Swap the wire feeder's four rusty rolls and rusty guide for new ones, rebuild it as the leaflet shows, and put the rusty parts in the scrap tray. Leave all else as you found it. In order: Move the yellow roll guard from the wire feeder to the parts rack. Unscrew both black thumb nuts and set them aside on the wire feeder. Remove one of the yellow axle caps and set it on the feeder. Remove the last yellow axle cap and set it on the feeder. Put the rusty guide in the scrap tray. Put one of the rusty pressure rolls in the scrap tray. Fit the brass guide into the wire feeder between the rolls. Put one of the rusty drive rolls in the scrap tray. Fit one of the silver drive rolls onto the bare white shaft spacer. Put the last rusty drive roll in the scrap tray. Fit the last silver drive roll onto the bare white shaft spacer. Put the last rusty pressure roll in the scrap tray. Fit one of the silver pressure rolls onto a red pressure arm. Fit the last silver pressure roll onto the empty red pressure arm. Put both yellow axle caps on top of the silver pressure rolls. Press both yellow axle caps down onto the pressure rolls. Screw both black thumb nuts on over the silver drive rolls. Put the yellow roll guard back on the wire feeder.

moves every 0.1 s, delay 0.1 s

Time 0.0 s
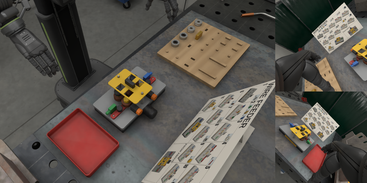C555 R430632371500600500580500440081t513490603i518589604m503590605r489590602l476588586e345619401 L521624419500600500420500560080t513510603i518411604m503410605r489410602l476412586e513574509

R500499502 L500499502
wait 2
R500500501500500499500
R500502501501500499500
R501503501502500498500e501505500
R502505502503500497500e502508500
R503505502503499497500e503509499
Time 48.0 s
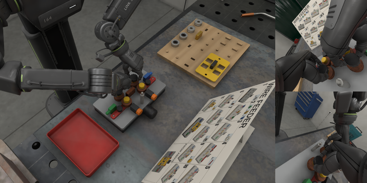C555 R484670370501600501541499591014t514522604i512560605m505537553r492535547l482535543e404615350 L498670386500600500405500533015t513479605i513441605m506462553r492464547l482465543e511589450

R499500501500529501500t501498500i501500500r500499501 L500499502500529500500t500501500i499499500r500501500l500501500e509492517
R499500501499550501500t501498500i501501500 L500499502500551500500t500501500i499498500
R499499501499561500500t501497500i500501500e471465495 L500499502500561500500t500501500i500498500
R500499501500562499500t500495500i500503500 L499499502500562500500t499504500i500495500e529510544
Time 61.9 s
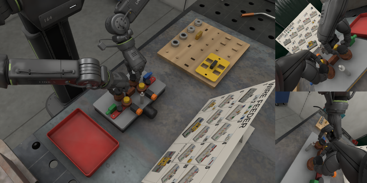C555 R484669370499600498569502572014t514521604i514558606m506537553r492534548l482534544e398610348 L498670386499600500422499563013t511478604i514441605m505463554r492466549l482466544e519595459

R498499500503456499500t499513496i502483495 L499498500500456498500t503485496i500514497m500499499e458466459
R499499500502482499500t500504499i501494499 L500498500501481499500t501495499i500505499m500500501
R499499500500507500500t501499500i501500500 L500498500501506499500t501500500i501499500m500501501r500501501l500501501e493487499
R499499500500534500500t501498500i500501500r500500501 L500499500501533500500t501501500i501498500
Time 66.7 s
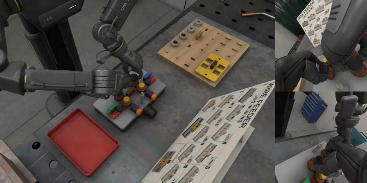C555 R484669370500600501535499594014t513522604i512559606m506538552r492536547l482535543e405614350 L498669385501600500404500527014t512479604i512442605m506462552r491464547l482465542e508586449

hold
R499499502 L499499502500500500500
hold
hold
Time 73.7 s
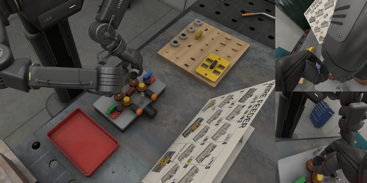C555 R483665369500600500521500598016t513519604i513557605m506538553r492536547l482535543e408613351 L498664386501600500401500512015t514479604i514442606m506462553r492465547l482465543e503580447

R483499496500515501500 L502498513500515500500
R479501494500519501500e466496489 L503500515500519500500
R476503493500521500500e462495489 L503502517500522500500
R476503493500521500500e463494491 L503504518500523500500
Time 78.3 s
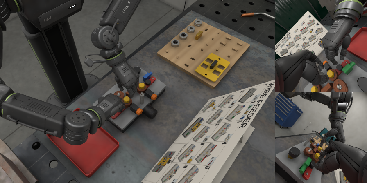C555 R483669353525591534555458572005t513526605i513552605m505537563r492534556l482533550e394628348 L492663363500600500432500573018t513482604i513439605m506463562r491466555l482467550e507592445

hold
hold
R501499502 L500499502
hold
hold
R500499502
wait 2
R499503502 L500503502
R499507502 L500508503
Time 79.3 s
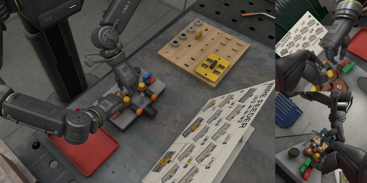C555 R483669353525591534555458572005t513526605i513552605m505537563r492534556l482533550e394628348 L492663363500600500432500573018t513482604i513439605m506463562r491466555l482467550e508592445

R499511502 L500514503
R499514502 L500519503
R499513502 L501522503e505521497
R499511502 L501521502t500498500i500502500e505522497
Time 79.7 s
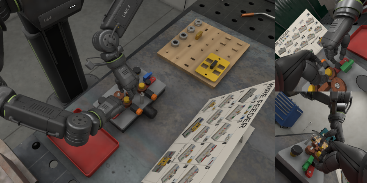C555 R483674353525591534555458572005t513526605i513552605m505537563r492534556l482533550e394630348 L492668363500600500432500573018t513482604i513439605m506463562r491466555l482467550e508596444

R499508502 L500517502t500496500i500504500
R500507502 L500512502t500496500
R499506502 L499507502t500496500i500504500
R499505502 Lt500497500i500504500
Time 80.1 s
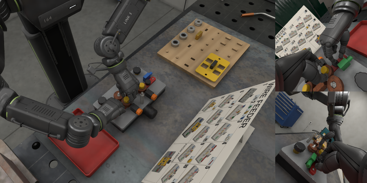C555 R483676353525591534555458572005t513526605i513552605m505537563r492534556l482533550e395632348 L492673364500600500432500573012t513478604i513443605m506463562r491466555l482467550e509600443

R499504501 Lt500497500
Ri500499500 Lt500497500i500499500
Lt500497500
Lt501492498i502511498l500500499
Lt501481493i503521493m500500497r500500498l500500498
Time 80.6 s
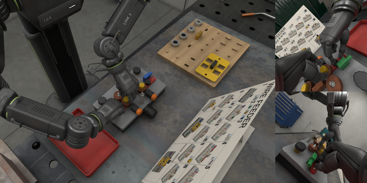C555 R482676353526590534555457572006t513526605i513554605m505536563r492534556l482533550e395632349 L492674364500600500432500573010t513475604i513443605m506463562r491466555l482467550e509601443

Ri500497500 Lt503473488i505529487
Li505527488r500500498l501500498
Lt503473488i505527488m500500497r500500498l501500498
Ri500497500 L501498501r500500498
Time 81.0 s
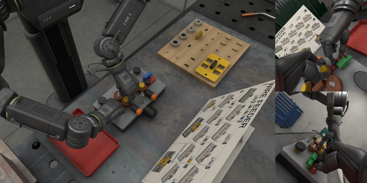C555 R482676353526590534555457572006t513526605i513553606m505536562r492534556l482533550e395632349 L492674364500600500432500573006t513474604i513446605m506463559r491466553l482467548e509601443

L500497501t502481493i504521492m500500497r500500498l500500498
Ri501497499 L500495500t501489497i502513496m500500497r500500498l500500498
L500494501t501487496i501515495r500500498
Ri501496499 L500493501t502484495i501518494m500500498r500500498l500499498
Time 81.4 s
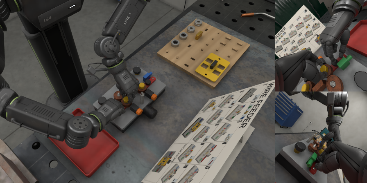C555 R482676353526590534555457572006t513526605i513553606m505536562r492534556l482533550e395632349 L492673364500600500432500573007t513474604i514445605m506463555r492466550l482467545e509600443

L500492501t502480492i503520492m500499498r500499498
R500504503 L500492501t503477491i504522491
Lt502485495i503514495r500499499l500499499
Ri500496499 Lt501488496i502512496r500499499
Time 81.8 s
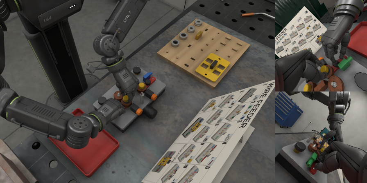C555 R482676353526590534555457572006t513526605i513553606m505536562r492534556l482533550e395632349 L492671364500600500432500573007t513474604i513446605m506462553r492466548l482466544e509599444

Ll500499499
Ri500495499 Lr500499499
hold
hold
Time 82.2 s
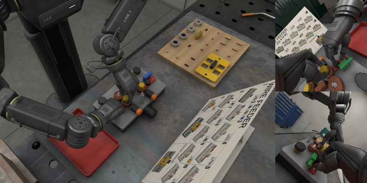C555 R482676353526590534555457572006t513526605i513552606m505536562r492534556l482533550e395632349 L492671364500600500432500573008t513475604i513446605m506462553r492464547l482465543e509599444

hold
hold
L501500501
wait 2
R500500502i501495498 Lt501489497i502511497
R500494502 L500500501t501490497i501510497
R500485501 Lt501491498i501509498
R498475501499501501500i500497499 L499499501t501492498i501508498
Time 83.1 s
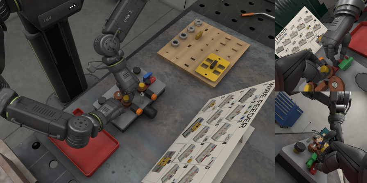C555 R483676353525591534555458572004t513526605i513549604m505536562r492534556l482533550e394631348 L492671364500600500432500573008t513475604i513446605m506462553r492464547l482465543e509599444

R496472500498504501500i499503501 L499495502
R493475499497508502500t500497500i499507502 L499492501500501500500i501508498
R490481497496513503500t500492500i499512501 L500491499500503500500t500492498
R487487495495516505500 L500492496500506500500t500493498
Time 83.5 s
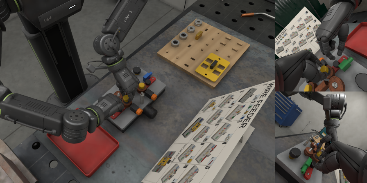C555 R481668352526592530559460570007t513525605i513552605m505536562r492534556l482533550e389627347 L492670363500600500432500573008t513475604i513445605m506462553r492464547l482465543e509599444

R485491494494519507500 L499495492500511500500i501507498l500501501
R484493494493520508500 L499498488500516500500
R484493493494521508500 L498500485499520500500e500505498
R484493493494522508500 L498502482499523500500
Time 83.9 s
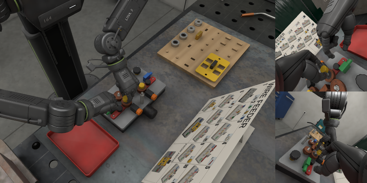C555 R477665350523595519576470558017t513519605i513560605m505536562r492534556l482533550e378621345 L492668360500600501442499581009t513475604i513445605m506462553r492464547l481465543e510599444

R484493493495522508500 L498502481499525500500t501491498i501509498m500500501r500500501
R483493493495522508500 L498503480500526501500t501489497i502510497
R484493493496521509500 L498503480499526501500t501488497i502512497m499500500r500499500l501499499
R484493493496521509500 L498503480499526501500t501487496i502514496
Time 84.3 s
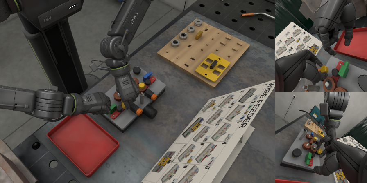C555 R471663346518598508590480539017t513518605i513560605m505536562r492534556l482533550e370614346 L491669354500600501466499594008t513475604i513446605m506462554r492464548l481466544e509603443

R485493493497521510500 L498503481499524500500t501485495i502515495m500500499
R485493492497521509500 L498504483499522500500t502484495i503516495
R486494493498520509500 L498506486499518500500
R487494494499518508500 L499510490499514500500
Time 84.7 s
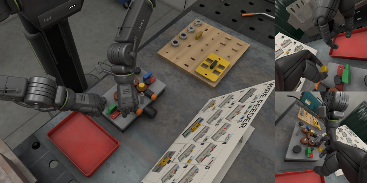C555 R466661343509600502598491517017t513518605i513560605m505536562r492534556l482533550e366608347 L490671347500600501492499600008t513474604i513446605m506462553r492463547l482465543e508609440

R489495495499515507500 L499516494499509500500
R492496496500512506500e499488502 L500519497499505500500e496515493
R494497497500508504500e501492501 L500518500
R496498499500505503500 L500515501t501490497i500510497
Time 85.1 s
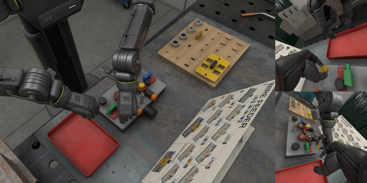C555 R462660341501600500600499500017t513518605i513560605m505536562r492534556l482533550e365605347 L490676344500600501503499600008t513474604i514446606m506462553r492463547l482465543e507614439

L499510501t500497499i500503499
L499508502t500501500i500499500
Lt500501500i501499500
L500502502t500502500i501499500
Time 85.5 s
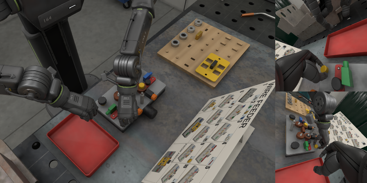C555 R461660341499600500600501497017t513518605i513560605m505536562r492534556l482533550e365604348 L490679344500600500503500600010t513476604i514444606m506462553r492463547l482465543e507615438

Lt500502500i500498500
Lt500504500i500496500
Lt500503500
Li500496500
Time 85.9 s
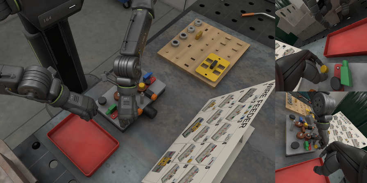C555 R461660341499600500600501497017t513518605i513560605m505536562r492534556l482533550e365604348 L490680344500600500503500600014t512479604i514442605m506462553r492463547l482465543e507615438

L500497502
L500493502i501498500
L500484502500501500500
L500475503i499501500m500501504r500500501l500501501
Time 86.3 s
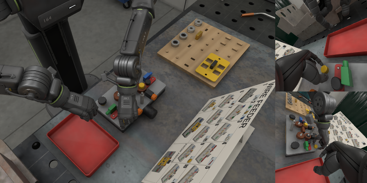C555 R461660341499600500600501497017t513518605i513560605m505536562r492534556l482533550e365604348 L490678344500600500503500600017t512480604i515439605m506462553r492463547l482465543e507615439

L503467509498504500500t500495500i497505500m500501510r500503508l500503507
L508464518495508501500t500496500i498505500
L514466527493512501500t500496500i499505500e528487534
L518469533491515501500t500497500i500505500l500500502
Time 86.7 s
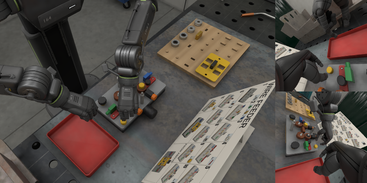C555 R461660341499600500600501497017t513518605i513560605m505536562r492534556l482533550e365604348 L492668348500600496510504599010t512476604i513444606m506463562r492466555l482468549e512610445

L518475534492516501500i501505499
L516480531492515502500t500500501i500503500
R502499503500501500500 L513486527494513502500t500498499i500503499
R505499506500503500500 L511491524494511502500t501492498i501509498m500500498r500500499l500499499
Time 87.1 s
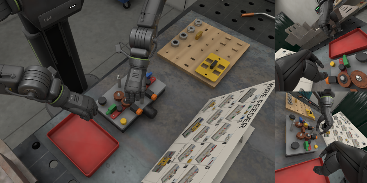C555 R461660341499600500600501497017t513518605i513560605m505536562r492534556l482533550e365604348 L497661358497599487526513596006t513475605i513448605m506463562r492466555l482468550e521610457

R513499513500506500500 L513496525494512502500t500499500i500499500m499500500r500500501l501500500
R522499521499509500500 L516499530493514503500
R533498530499513500500 L519502536492517504500i499495501m500500501r500500501l500500501
R542498539499516500500e549483501 L522505540491519505500
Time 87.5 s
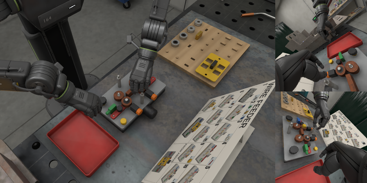C555 R467660346499600500599501488017t513518605i513560605m505536562r492534556l482533550e371602347 L502660366492598481540521589004t513473604i513449605m505463562r492466556l482467550e527616468

R549498545500519500500e559482504 L523508543490520506500
R552498548500521499500e567484509 L524511543490521506500
R553498549500522499500e571488514 L523512541491520507500
R553498549499522499500e574491520 L521512537492518507500
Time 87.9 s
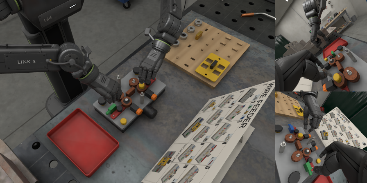C555 R484659360499600500594501467017t513518605i513560605m505536562r492534556l482533550e391596349 L509663379481595474557533576005t513474605i513448605m506463562r492466556l482467550e529628481

R550498547499521499500e571494524 L517512532493516506500
R546499543499519499500e565497527 L514513526494513505500
R539501537500516499500e555499527 L509514519496510504500
R531504530500513499500e545503524 L505513511
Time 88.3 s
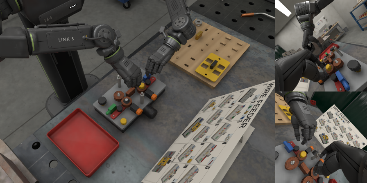C555 R500659374499600500585501447017t513518605i513560605m505536562r492534556l482533550e413595357 L515667388471591471566542563005t513474605i513448605m506463562r492466556l482467550e529634486

R521507521500509499500 L501509505
R511509512
R504508505500503499500
L498500500
